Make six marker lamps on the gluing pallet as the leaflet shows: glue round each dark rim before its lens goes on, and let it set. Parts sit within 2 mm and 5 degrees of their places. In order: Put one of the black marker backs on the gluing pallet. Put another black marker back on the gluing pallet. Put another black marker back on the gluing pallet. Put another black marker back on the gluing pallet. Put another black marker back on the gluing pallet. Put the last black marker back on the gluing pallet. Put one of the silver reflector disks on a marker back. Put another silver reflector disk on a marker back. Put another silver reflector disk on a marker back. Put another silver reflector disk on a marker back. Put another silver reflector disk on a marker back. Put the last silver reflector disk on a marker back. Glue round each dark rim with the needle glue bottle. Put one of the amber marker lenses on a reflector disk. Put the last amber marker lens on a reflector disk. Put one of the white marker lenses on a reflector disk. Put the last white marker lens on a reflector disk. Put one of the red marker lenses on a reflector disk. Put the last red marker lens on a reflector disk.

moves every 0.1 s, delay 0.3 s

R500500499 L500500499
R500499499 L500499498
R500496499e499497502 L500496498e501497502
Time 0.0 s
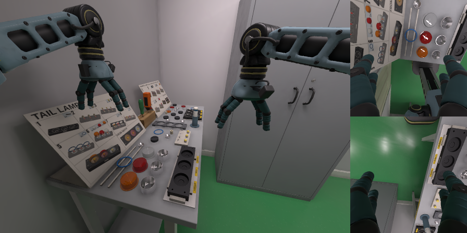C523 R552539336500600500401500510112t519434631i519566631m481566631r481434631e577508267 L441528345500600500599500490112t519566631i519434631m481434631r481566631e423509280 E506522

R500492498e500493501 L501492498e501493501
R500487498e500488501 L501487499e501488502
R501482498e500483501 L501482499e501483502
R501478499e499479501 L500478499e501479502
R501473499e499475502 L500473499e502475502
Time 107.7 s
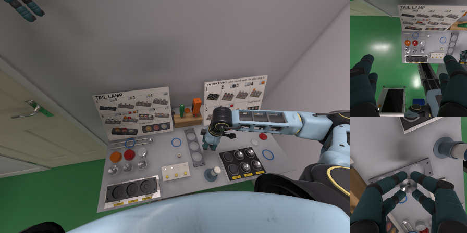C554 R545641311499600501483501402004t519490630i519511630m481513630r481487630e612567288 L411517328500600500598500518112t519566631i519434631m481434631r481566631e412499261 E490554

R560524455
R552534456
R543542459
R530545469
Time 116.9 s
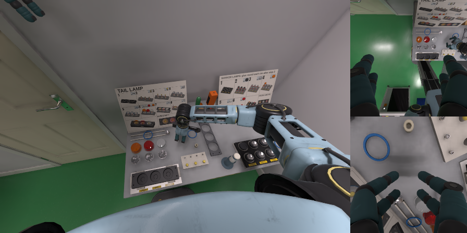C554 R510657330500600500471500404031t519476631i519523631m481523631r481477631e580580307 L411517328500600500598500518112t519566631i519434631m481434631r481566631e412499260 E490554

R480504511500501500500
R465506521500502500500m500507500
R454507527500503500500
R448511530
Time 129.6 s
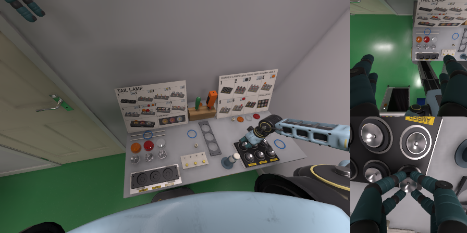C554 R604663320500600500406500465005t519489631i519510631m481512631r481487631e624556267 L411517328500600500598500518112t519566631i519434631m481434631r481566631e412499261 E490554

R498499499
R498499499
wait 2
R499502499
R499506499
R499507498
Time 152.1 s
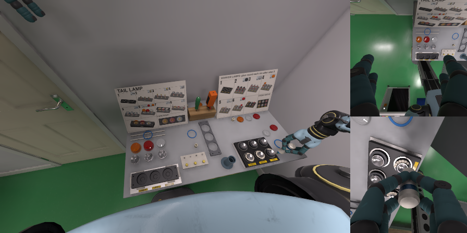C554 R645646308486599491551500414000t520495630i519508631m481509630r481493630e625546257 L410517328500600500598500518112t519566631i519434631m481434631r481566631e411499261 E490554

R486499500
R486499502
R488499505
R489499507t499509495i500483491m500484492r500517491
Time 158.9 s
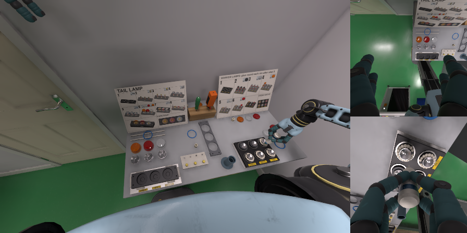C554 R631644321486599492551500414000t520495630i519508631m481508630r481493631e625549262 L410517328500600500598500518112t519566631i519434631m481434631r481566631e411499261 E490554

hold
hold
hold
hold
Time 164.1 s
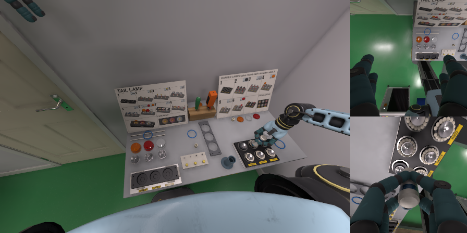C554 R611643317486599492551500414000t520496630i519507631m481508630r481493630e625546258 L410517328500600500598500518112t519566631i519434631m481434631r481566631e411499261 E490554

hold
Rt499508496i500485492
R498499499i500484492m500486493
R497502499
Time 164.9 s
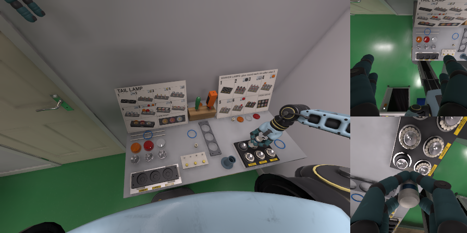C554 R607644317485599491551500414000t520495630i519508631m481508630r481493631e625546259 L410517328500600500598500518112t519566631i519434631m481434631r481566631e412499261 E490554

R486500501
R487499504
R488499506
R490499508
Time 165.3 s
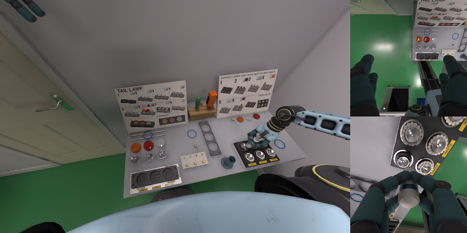C554 R604646316485599491551500414000t520495630i519508631m481508630r481493631e625547259 L410517328500600500598500518112t519566631i519434631m481434631r481566631e411499261 E490554

R492499510t499509496i500483492m500485493r500517492
R494499511t499511495i500481490m500483491r500519490
R497499512t499512494i500479489m500481490r500521489
R500499512t499513493i500478487m500480489r500522488
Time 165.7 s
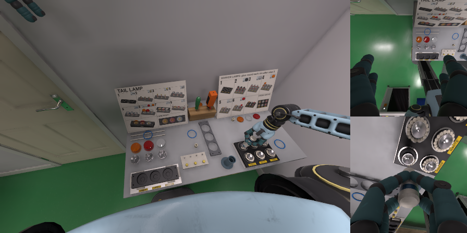C554 R601646318485599491551500414000t520495630i519508631m481508630r481493631e625548261 L410517328500600500598500518112t519566631i519434631m481434631r481566631e412499261 E490554

R502499512
R505499510
R507499509
R509499507
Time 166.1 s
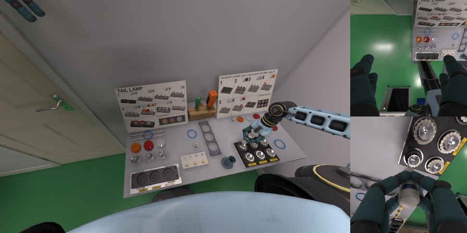C554 R600646322485598491551500414000t520496630i519508631m481508630r481493630e625551263 L411517328500600500598500518112t519566631i519434631m481434631r481566631e412499261 E490554

R510499505t499508496i500484492m500486493r500515492
R512498502
R512499500
R513499497
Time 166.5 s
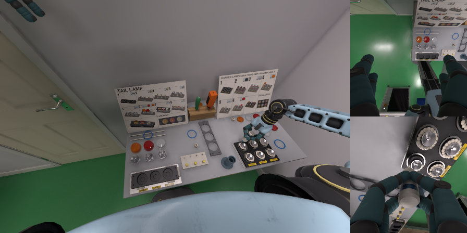C554 R602646326485598491551500414000t520496630i519508631m481508630r481493630e624552265 L411517328500600500598500518112t519566631i519434631m481434631r481566631e412499261 E490554

R512499495
R511499493
R509499491
R507499489
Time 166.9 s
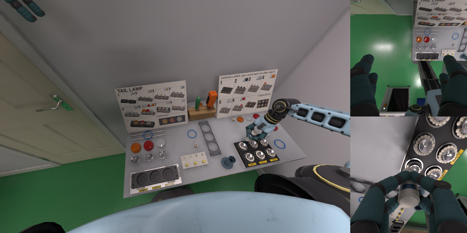C554 R606646326485598491551500414000t520496630i519508631m481508630r481493631e624552265 L410517328500600500598500518112t519566631i519434631m481434631r481566631e412499261 E490554

R505499487
R503498486
R500498485
R497498486
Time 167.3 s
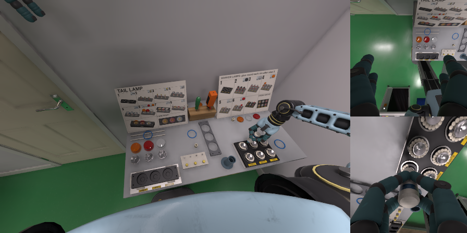C554 R609646324485599492551500414000t520496630i519508631m481508630r481493631e624551264 L410517328500600500598500518112t519566631i519434631m481434631r481566631e411499261 E490554

R495499487
R492499488
R491499489
R488499491
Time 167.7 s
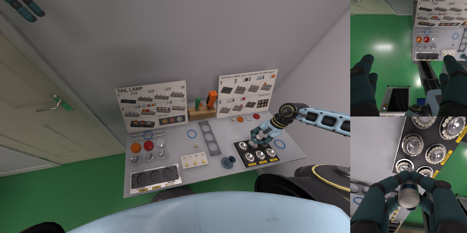C554 R609645320485599492551500414000t520496630i519508631m481508630r481493631e625548261 L410517328500600500598500518112t519566631i519434631m481434631r481566631e412499261 E490554

R488499493t499509496i500483492m500485493r500517492
R488496495t499510495i500481490m500483491r500519490
R489492497t499512494i500479489m500481490r500521489
R491483498t499513493i500478487m500480489r500522488e501498493
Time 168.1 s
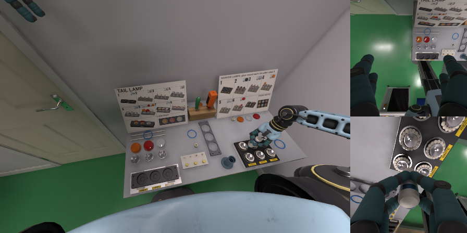C554 R607645317485599492551500414000t520496630i519508631m481508630r481493631e625547260 L410517328500600500598500518112t519566631i519434631m481434631r481566631e412499261 E490554

R491474496
R483466490r500521488
R473463481
R460468473
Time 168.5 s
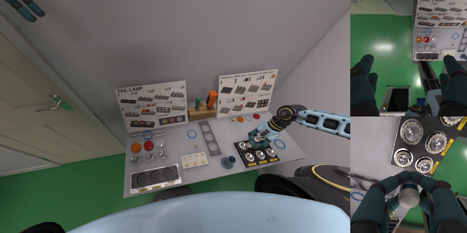C554 R604643316485599492551500414000t520496630i519508631m481508630r481493630e625546259 L410517328500600500598500518112t519566631i519434631m481434631r481566631e412499261 E490554

R452476467
R447486464499500501500
R447494465
R455500470
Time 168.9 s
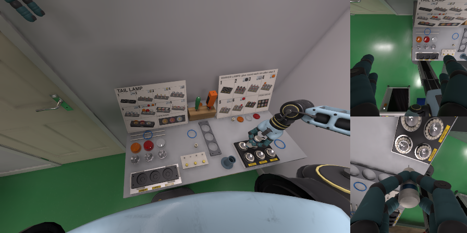C554 R596632311486599492551500414000t520496630i519508631m481508630r481493630e625541253 L410517328500600500598500518112t519566631i519434631m481434631r481566631e412499261 E490554

R465503476
R478503484
R488502491
Rt499508496i500484492m500486493r500515492
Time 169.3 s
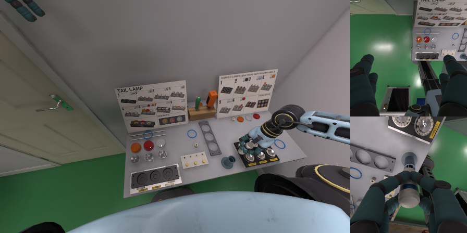C554 R581630301486599492551500414000t520496630i519508631m481508630r481493630e625538250 L410517329500600500598500518112t519566631i519434631m481434631r481566631e412499261 E490554

hold
hold
hold
hold
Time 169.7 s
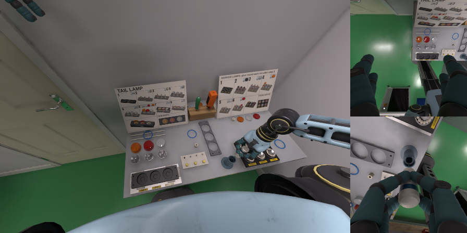C554 R577631298485598491551500414000t520496630i519508631m481508630r481493631e625538251 L410517328500600500598500518112t519566631i519434631m481434631r481566631e412499261 E490554

hold
R499500499
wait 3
R499505497502500497500
R497512496503500495500
R496521496504500495500
R496528497503500496500t499509496i500483492m500485493r500516492
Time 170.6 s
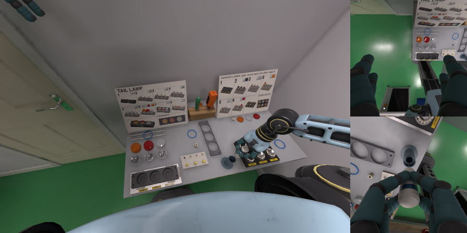C554 R577632299485598491551500414000t520496630i519508631m481508630r481493631e625538251 L410517328500600500598500518112t519566631i519434631m481434631r481566631e412499261 E490554

R498531497t499510495i500481490m500483491r500519490
R499531498t499512494i500479489m500481490r500521489
R500528498501500499500i500478487m500480489r500522488
R499524499
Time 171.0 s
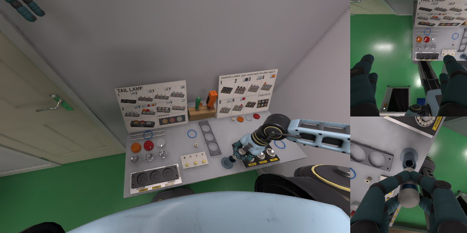C554 R576638298490599494551500414000t520496630i519508631m481508630r481493631e625540254 L410517329500600500598500518112t519566631i519434631m481434631r481566631e412499261 E490554

R499520498r500521488
R499517498
R499512499
R500508499
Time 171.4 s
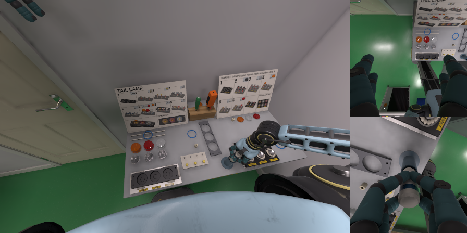C554 R576647298490599495551500414000t520496630i519508631m481508630r481493630e625545258 L411517328500600500598500518112t519566631i519434631m481434631r481566631e412499261 E490554

Rt499508496i500484492m500486493r500515492
R500502499
hold
hold
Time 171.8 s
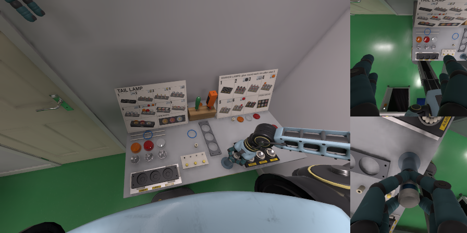C554 R576651298491599495551500414000t520496630i519508631m481508630r481493630e625548260 L410517328500600500598500518112t519566631i519434631m481434631r481566631e412499261 E490554

Rr500515493
Rt499502498i500491495m500493496r500508496
Rt499490501i500505499m500505500r500495500
Rt499482501i500514500m500514501r500485501
Rt499481501i500516500m500515501r500484500
R499497499i500516500m500516501r500484500
R499486499t499495500i500509500m500509500r500493500
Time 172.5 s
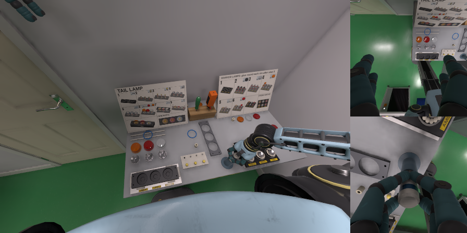C554 R576651298491599495551501414000t520494630i519508630m481509630r481492631e625548261 L410517329500600500598500518112t519566631i519434631m481434631r481566631e412499261 E490554

R499473499500501500500t499500500i500502500m500502500r500498500
R499460500500505499500t500501500e501483482
R498455503500511499500m500498500r500501500
R496462510500521498500
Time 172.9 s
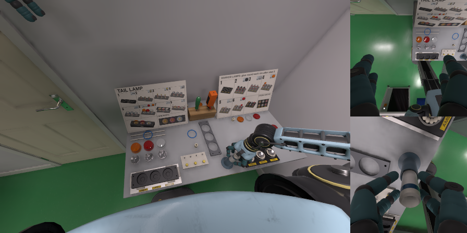C554 R576651298491599495551501414033t519476631i519524631m481525631r481476631e625548260 L411517328500600500598500518112t519566631i519434631m481434631r481566631e412499261 E490554

R493474516500531498500
R491485523501538497500
R490491527501541497500
R490495529501542497500
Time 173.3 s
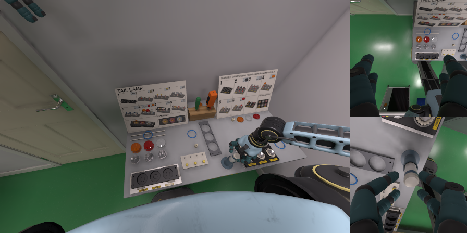C554 R576639299491600496543500410031t519477631i519524631m481524631r481476631e625543255 L411517328500600500598500518112t519566631i519434631m481434631r481566631e412499261 E490554

R489497530500542497500
R489498529500542497500
R489499529500542496500
R490500528499541496500
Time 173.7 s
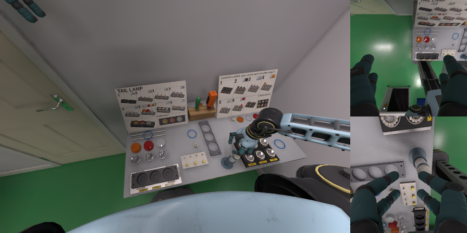C554 R573635307494600500503500400031t519477631i519524631m481523631r481477631e625546258 L410517329500600500598500518112t519566631i519434631m481434631r481566631e412499261 E490554

R490501526499539497500
R492502520499534498500
R494503514500527498500
R496502507500518499500
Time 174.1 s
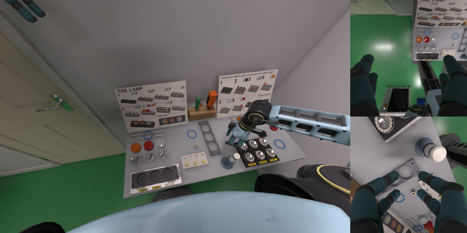C554 R570635316497600501460500408031t519477631i519524631m481523631r481477631e624553267 L411517328500600500598500518112t519566631i519434631m481434631r481566631e412499261 E490554

hold
hold
hold
hold
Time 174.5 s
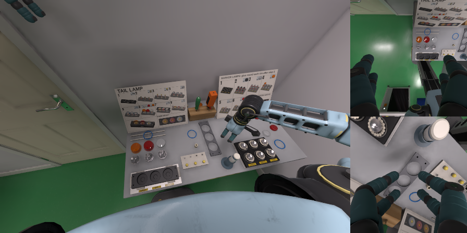C554 R568636321500600500433500426031t519477631i519524631m481523631r481477631e622557272 L411517328500600500598500518112t519566631i519434631m481434631r481566631e412499261 E490554

hold
B502496504
B508485514
B515472526
B520463534
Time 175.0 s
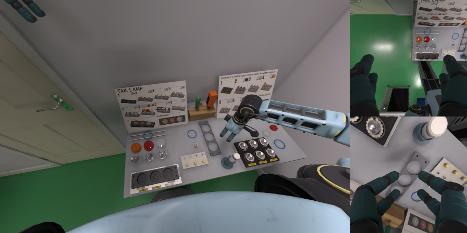C554 R568636322500600500430500428031t519477631i519524631m481523631r481477631e622558272 L411517328500600500598500518112t519566631i519434631m481434631r481566631e412499261 E490554

B520464534
B515472525
B508486513
B508489509
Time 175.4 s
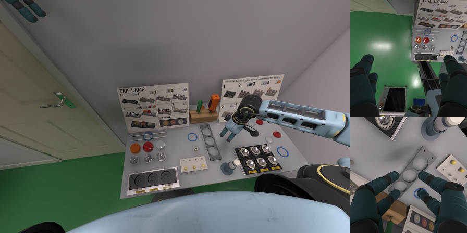C554 R569635323500600500431500428031t519477631i519524631m481523631r481477631e624558274 L411518329501600500598499518112t519566631i519434631m481434631r481566631e414499263 E490554

B516482516
B526470525
B532465530
B532465529
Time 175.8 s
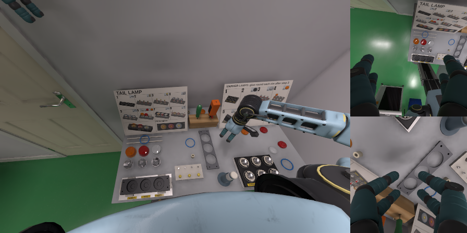C554 R567636321499600500431499428031t519477631i519524631m481523631r481477631e620557271 L410517328500600499598501518112t519566631i519434631m481434631r481566631e409499258 E490554

B525471523
B514483512
hold
hold
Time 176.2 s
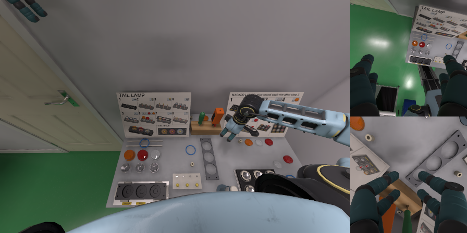C554 R568636322500600500431500428031t519477631i519524631m481523631r481477631e622558272 L411517329500600500598500518112t519566631i519434631m481434631r481566631e412499261 E490554

hold
hold
R506504507499500500500
hold
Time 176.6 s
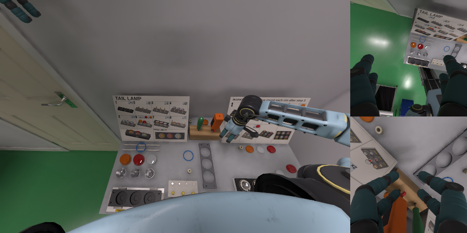C554 R567635320500600500431500428031t519477631i519524631m481523631r481477631e621557271 L409517327500600500598500518112t519566631i519434631m481434631r481566631e410498258 E490554

hold
hold
R497497494
hold
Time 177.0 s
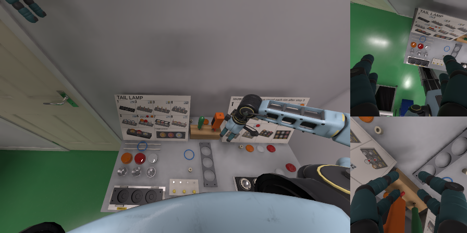C554 R568636322500600500431500428031t519477631i519524631m481523631r481477631e621558272 L410518329500600499598500518112t519566631i519434631m481434631r481566631e411499261 E490554

hold
hold
hold
R500486500500502500500t500497500i500503500m500503500r500497500
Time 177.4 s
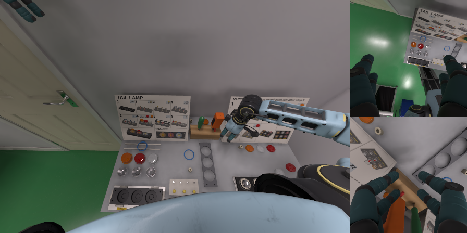C554 R568636322500600500431500428031t519477631i519524631m481523631r481477631e622558273 L410517328500600500598500518112t519566631i519434631m481434631r481566631e412499261 E490554

R498471501500506500500t500494500i500506500m500506500r500494500
R496454508500513500500
R494446518500520500500
R491446533500528500500
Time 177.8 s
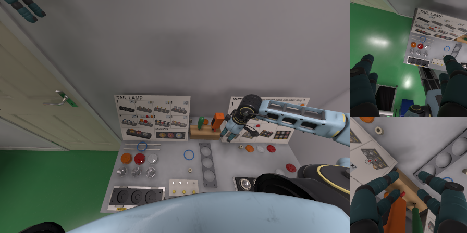C554 R568636322500600500430500428031t519476631i519524631m481524631r481476631e622558272 L411517328500600499598500518112t519566631i519434631m481434631r481566631e411499260 E490554

R489452545500534500500
R486463553500539500500
R484473557500541500500
R483484558500542500500
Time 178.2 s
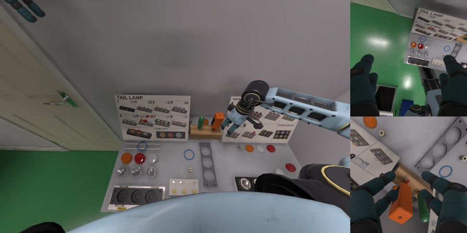C554 R567621327500600500419500441042t519471631i519529631m481529631r481471631e621556274 L410517328500600500598500518112t519566631i519434631m481434631r481566631e412499261 E490554

R483493558501542500500
R484503556501541500500
R484511553501539499500
R486522549501538499500
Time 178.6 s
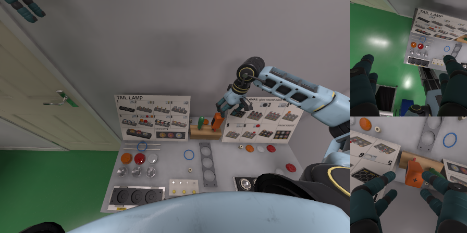C554 R563611343500600499402500479043t519471631i519529631m481529631r481471631e614561287 L411517328500600500598500518112t519566631i519434631m481434631r481566631e412499260 E490554

R488531542501535499500e465511527
R491536531502529499500
R494535519502521499500
R497526509
